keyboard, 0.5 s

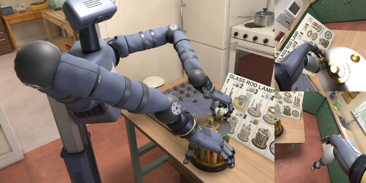R 142 552 541, 0 100 0, 100 0 -3, 96, tips 15 -12 123, 21 106 124, 4 106 125, -13 107 122, -28 104 102. L 297 690 927, 0 100 0, -100 0 0, 30, tips 15 -25 124, 23 -70 126, 6 -69 125, -10 -40 66, -21 -39 60. Base. Camera 892, -5 49 87, 99 11 0

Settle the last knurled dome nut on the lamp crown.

L> x16 thumb 0 -7 0 index 0 11 -1 middle 0 8 0
